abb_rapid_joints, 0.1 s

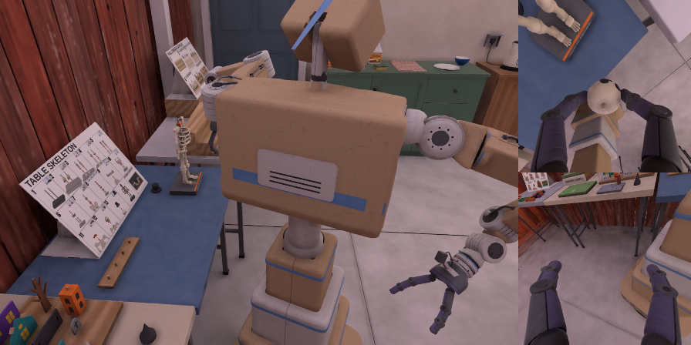R joints -20 83 -51 118 -58 15 73, -113 -325 151, -65 56 -51, 74 62 -26, 126, tips 0 -74 146, 0 74 147. L joints 98 -3 110 98 70 4 -30, 344 480 204, 0 1 -100, 90 -43 0, 43, tips 0 30 146, 0 -30 146. Torso joints 535. Base. Camera -763 -207 881, 77 36 -53, 42 -91 -1
T_ROB_R: MoveAbsJ [-19.8,83.2,-50.7,118.2,-58.1,15.4,72.5], vmax, fine, tool0;
T_ROB_R: g_MoveTo 126.1;
T_ROB_R: Set_thumb [0.0,-74.4,146.1];
T_ROB_R: Set_index [0.0,73.7,146.7];
T_ROB_L: MoveAbsJ [98.0,-3.2,109.6,97.6,69.8,4.4,-29.8], vmax, fine, tool0;
T_ROB_L: g_MoveTo 43.4;
T_ROB_L: Set_thumb [0.0,29.6,145.8];
T_ROB_L: Set_index [0.0,-30.4,146.2];
Set_torso [535.0];
Set_base [0.0,0.0,0.0];

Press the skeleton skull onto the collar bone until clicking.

T_ROB_R: MoveAbsJ [-19.8,83.0,-50.7,117.9,-58.2,15.4,72.4], vmax, fine, tool0;
T_ROB_R: Set_index [0.0,73.6,146.8];
T_ROB_L: MoveAbsJ [104.1,-0.8,108.5,97.0,70.1,11.0,-49.6], vmax, fine, tool0;
T_ROB_L: g_MoveTo 28.5;
T_ROB_L: Set_thumb [0.0,11.1,140.8];
T_ROB_L: Set_index [0.0,-4.3,138.4];
Set_torso [536.3];
Set_base [0.0,-0.1,0.0];
